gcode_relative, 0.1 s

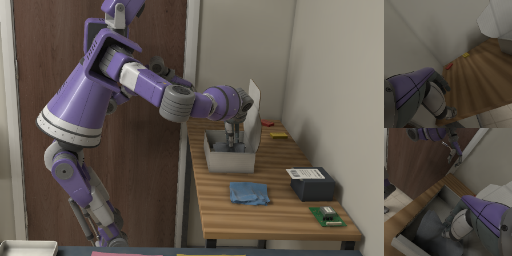R 472 -226 94, 6 -2 -100, 16 99 -1, 3, tips 14 32 125, 20 50 126, 4 49 127, -13 47 122. L 420 236 115, 21 0 -98, -98 0 -21, 42, tips 15 -19 125, 21 -75 126, 4 -75 125, -13 -76 121. Base. Camera -145 -1826 748, 26 91 -33, 96 -26 6

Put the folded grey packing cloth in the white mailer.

T1 G91 G1 X1.2 Y4.2 Z-3.5 A0.0 B0.0 C0.0 S0.0
T2 G91 G1 X0.0 Y0.0 Z0.0 A0.0 B0.0 C0.0 S41.5
